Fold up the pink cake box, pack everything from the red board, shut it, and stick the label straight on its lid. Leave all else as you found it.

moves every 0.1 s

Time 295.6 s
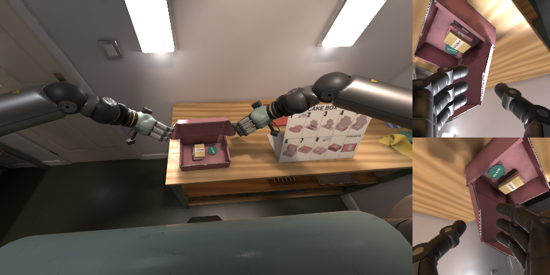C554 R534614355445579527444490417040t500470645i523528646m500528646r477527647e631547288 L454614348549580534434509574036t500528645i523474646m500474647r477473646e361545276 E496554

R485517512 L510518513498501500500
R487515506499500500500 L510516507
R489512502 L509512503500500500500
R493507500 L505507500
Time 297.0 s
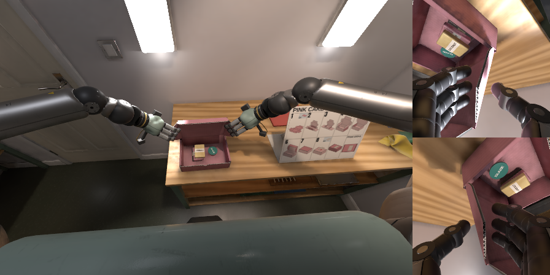C554 R528622358445580524445487418027t500476645i523522646m500521646r477520647e626550295 L458623352550581532435511575024t500522645i523479646m500481647r477478646e366548282 E496554

Rt500505500i500496500m500495500r500495500 Lt500496500i500504500m500505500r500504500
Rt500505500i500496500m500496500r500495500 Lt500496500i500504500m500505500r500504500
Rt500505500i500496500m500496500r500495500 Lt500496500i500504500m500505500
Rt500505500i500496500m500495500r500495500 Lt500496500i500504500m500505500r500504500
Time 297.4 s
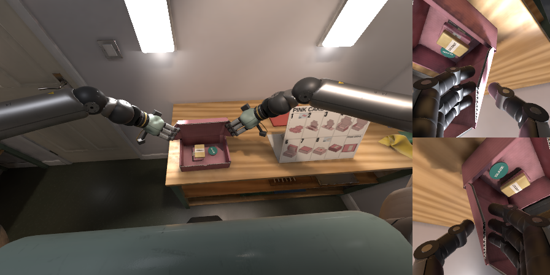C554 R528622358445580524445487418017t500482645i523518646m500516646r477515647e626550295 L458623352550581532435511575014t500518645i523483646m500486647r477482646e366548282 E496554

Rt500505500i500496500r500495500 Lt500496500i500504500m500505500
Rt500505500i500496500m500495500r500495500 Lt500496500i500504500m500505500r500504500
Rt500505500i500496500m500495500r500495500 Lt500496500i500504500m500505500r500504500
Rt500505500i500496500m500495500r500495500 Lt500496500i500504500m500505500
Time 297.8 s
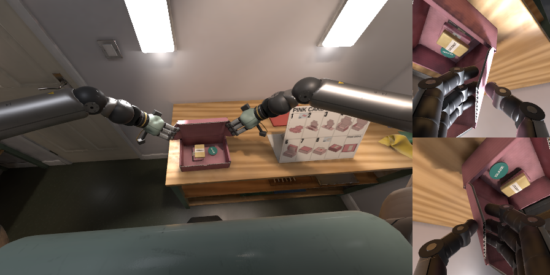C554 R528622358445580524445487418006t500487645i523513646m500511647r477509647e626550295 L458623352550581532435511575004t500514645i523488646m500492647r477486646e366548282 E496554

Rt500505500i500496500m500495500r500495500 Lt500496501i500504501m500505500r500504501
Rt500499500i500496500m500495500r500496500 Lt500496500i500504500m500500499r500504500
Ri500496500m500495500r500499500 Lt500501500i500505500m500500499r500504500
Ri500495500m500500499 Lt500501500i500505500r500505500
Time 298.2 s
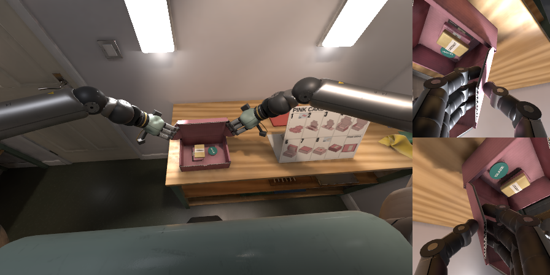C554 R528622358445580524445487417001t500487645i523509646m500506647r477507647e626550295 L458623352550581532435510575002t500512645i523492647m500492647r477491646e366548282 E496554

R500499499500501500500i500495500 L501500499500499500500i500504500r500505500
R498500497499506502500t500503499i500501500m500499500r500498499 L502500498499494498500r500505500
R497500495498511505500t500506498i500500499m500496499r500496498 L504500496498489495500t500496498i500501499r500500499
R496500494497513506500t500509497i500499499m500494499r500495498 L505500496498486493500t500493497i500502499m500503499r500501499
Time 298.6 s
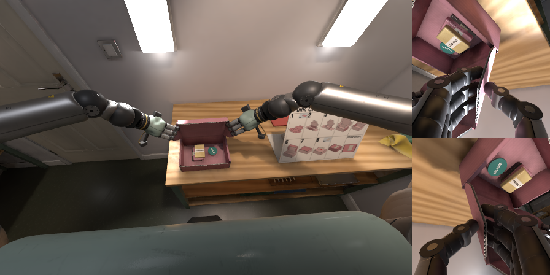C554 R527623357444578528437482424000t500488645i523507646m500506646r477506647e627551294 L459623351550579536427515567001t500512645i523495647m500493646r477493647e365549281 E496554

R496500495497513506500t500509496i500497499r500494498e503502496 L505500496498485493500t500490496i500503498m500504498r500502498
R496501495498513506500 L505499496498485493500i500504498r500504498
R496501495498513506500m500495498 L505499495499486493500t500492497
R495501495498513507500 L506500495500486493500
